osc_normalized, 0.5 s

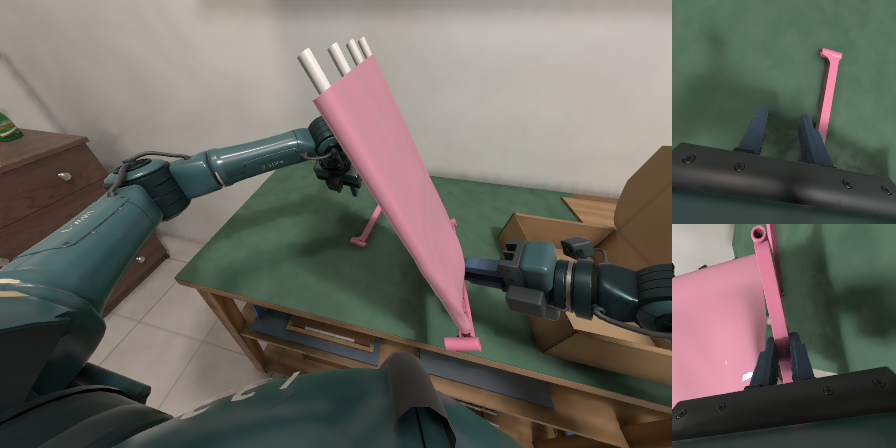R 388 -117 123, 41 75 -52, -1 -56 -83, 15. L 617 126 95, 51 -10 -85, -17 -99 1, 36. Base. Head 15 42. Camera 110 22 433, 72 19 -67, 26 -97 0

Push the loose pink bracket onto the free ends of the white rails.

[0.000, 0.000, 0.000, 0.000, 0.000, 0.000, 1.00, 0.000, -0.404, -0.107, 0.035, 0.209, -0.002, 0.39, 0.000, 0.000, 0.000, 0.000, 0.000]
